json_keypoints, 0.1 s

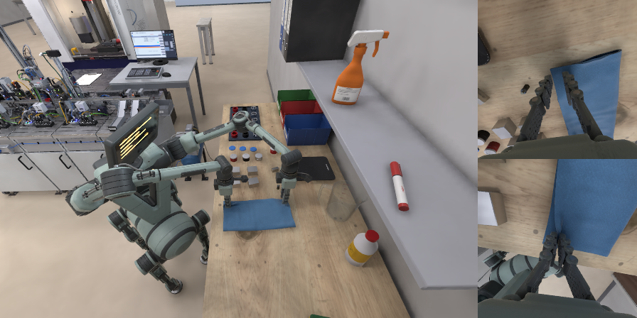R 430 222 25, 0 0 -100, 72 -69 0, 3. L 595 414 35, 0 0 -100, 72 -70 0, 23. Camera 879 -119 826, -53 50 -69, 71 71 -4
{"right": {"points": [429.8, 222.3, 145.4, 421.4, 230.5, 25.4, 438.3, 214.3, 25.4]}, "left": {"points": [594.8, 414.2, 155.2, 610.6, 399.4, 35.2, 579.7, 429.3, 35.1]}}

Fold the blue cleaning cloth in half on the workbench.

{"right": {"points": [430.0, 222.3, 144.9, 422.7, 229.5, 25.0, 437.1, 215.6, 24.9]}, "left": {"points": [595.3, 413.9, 149.1, 612.3, 396.7, 29.0, 577.4, 430.6, 29.1]}}
